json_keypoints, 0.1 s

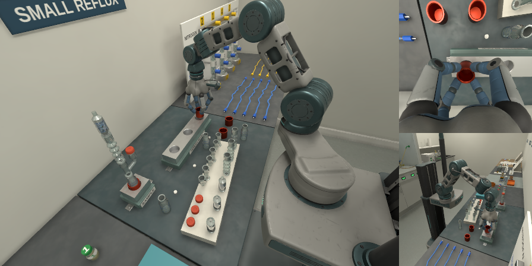R 555 -254 117, 0 1 -100, 70 71 0, 36, tips 0 -26 157, 27 0 157, 0 28 157, -27 0 157. Base. Camera 193 390 604, 38 -65 -66, -89 -45 -7
{"arm": {"points": [555.1, -255.0, 236.6, 535.2, -274.2, 116.6, 574.1, -234.5, 116.6], "thumb": [0.0, -26.0, 157.2], "index": [27.2, 0.0, 157.0], "middle": [0.0, 28.5, 156.9], "ring": [-27.4, 0.0, 157.2]}, "base": [0.0, 0.0, 0.000]}

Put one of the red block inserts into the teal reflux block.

{"arm": {"points": [560.9, -253.6, 236.5, 546.7, -267.7, 116.4, 575.3, -238.6, 116.6], "thumb": [0.0, -12.9, 151.7], "index": [7.3, 0.0, 147.7], "middle": [0.0, 8.6, 148.3], "ring": [-7.4, 0.0, 147.9]}}
